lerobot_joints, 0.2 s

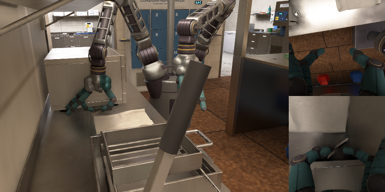R joints 11 11 -35 121 -24 38 62, 361 -613 13, -9 -8 -99, 3 -100 8, 42, tips 0 -37 208, 37 164 207, 0 34 211, -37 164 207. L joints -20 49 26 82 -37 71 49, 644 -197 132, 0 0 -100, -99 16 0, 100, tips 0 65 232, 37 -165 206, 0 -63 235, -37 -164 207. Torso joints 32. Camera 1651 -696 525, -91 26 -32, 28 96 -1
{"right_j1.pos": 11.0, "right_j2.pos": 11.3, "right_j3.pos": -35.3, "right_j4.pos": 120.7, "right_j5.pos": -23.8, "right_j6.pos": 38.0, "right_j7.pos": 61.7, "right_grip.pos": 21, "right_thumb_x.pos": 0.0, "right_thumb_y.pos": -36.5, "right_thumb_z.pos": 208.0, "right_index_x.pos": 36.8, "right_index_y.pos": 164.1, "right_index_z.pos": 206.8, "right_middle_x.pos": 0.0, "right_middle_y.pos": 34.1, "right_middle_z.pos": 210.6, "right_ring_x.pos": -36.8, "right_ring_y.pos": 164.1, "right_ring_z.pos": 206.8, "left_j1.pos": -20.0, "left_j2.pos": 48.9, "left_j3.pos": 25.5, "left_j4.pos": 81.7, "left_j5.pos": -36.7, "left_j6.pos": 70.9, "left_j7.pos": 48.6, "left_grip.pos": 49, "left_thumb_x.pos": 0.0, "left_thumb_y.pos": 65.5, "left_thumb_z.pos": 231.8, "left_index_x.pos": 36.8, "left_index_y.pos": -164.7, "left_index_z.pos": 206.2, "left_middle_x.pos": 0.0, "left_middle_y.pos": -62.6, "left_middle_z.pos": 234.6, "left_ring_x.pos": -36.8, "left_ring_y.pos": -164.0, "left_ring_z.pos": 206.7, "t1.pos": 32.2}

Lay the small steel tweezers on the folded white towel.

{"right_j1.pos": 11.1, "right_j2.pos": 11.7, "right_j3.pos": -35.4, "right_j4.pos": 120.9, "right_j5.pos": -23.8, "right_j6.pos": 37.1, "right_j7.pos": 61.8, "right_grip.pos": 21, "right_thumb_x.pos": 0.0, "right_thumb_y.pos": -36.1, "right_thumb_z.pos": 208.0, "right_index_x.pos": 36.9, "right_index_y.pos": 163.9, "right_index_z.pos": 206.2, "right_middle_x.pos": 0.0, "right_middle_y.pos": 34.0, "right_middle_z.pos": 210.7, "right_ring_x.pos": -36.9, "right_ring_y.pos": 163.9, "right_ring_z.pos": 206.9, "left_j1.pos": -20.0, "left_j2.pos": 49.0, "left_j3.pos": 25.5, "left_j4.pos": 81.6, "left_j5.pos": -36.7, "left_j6.pos": 70.9, "left_j7.pos": 48.5, "left_grip.pos": 50, "left_thumb_x.pos": 0.0, "left_thumb_y.pos": 66.1, "left_thumb_z.pos": 231.8, "left_index_x.pos": 36.9, "left_index_y.pos": -164.6, "left_index_z.pos": 206.3, "left_middle_x.pos": 0.0, "left_middle_y.pos": -63.2, "left_middle_z.pos": 234.6, "left_ring_x.pos": -36.9, "left_ring_y.pos": -163.5, "left_ring_z.pos": 206.7, "t1.pos": 32.2}
